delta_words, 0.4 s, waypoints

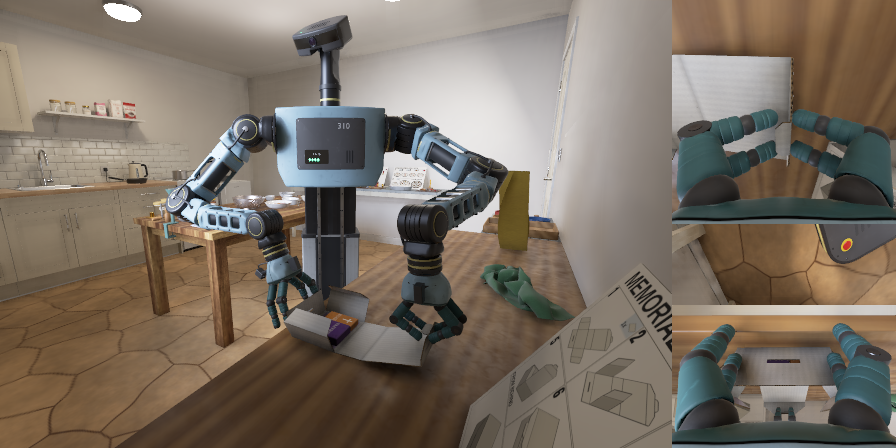R -91 354 662, 37 90 -22, 52 0 85, 102, tips 19 -59 131, 19 59 131, -19 59 131, -19 -59 131. L 170 330 502, 9 99 -6, 85 -11 -51, 11, tips 19 14 109, 19 -13 109, -19 -13 109, -19 14 109. Base. Camera 377, 0 21 98, 100 0 0

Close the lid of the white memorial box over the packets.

R right 0 close 1t500500500i500500500m500500501r500500500 L left 24 up 53 away 15 tipnear 8 tipright 14 close 6t500501500i500508500m500503500r500499499
